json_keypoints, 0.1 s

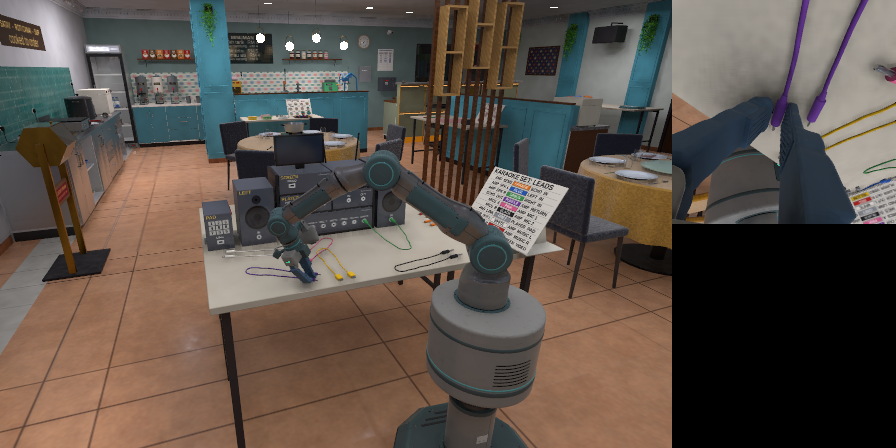R 306 515 816, 9 -40 -91, 79 -53 31, 14. Base. Camera -973 705 1511, 91 -20 -36, -22 -98 -1
{"arm": {"points": [294.9, 562.9, 925.4, 292.1, 523.7, 810.7, 319.0, 505.7, 821.2]}, "base": [0.0, 0.0, 0.000]}

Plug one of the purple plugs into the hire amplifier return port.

{"arm": {"points": [295.0, 562.7, 924.7, 293.9, 523.5, 810.2, 318.4, 507.1, 819.8]}}
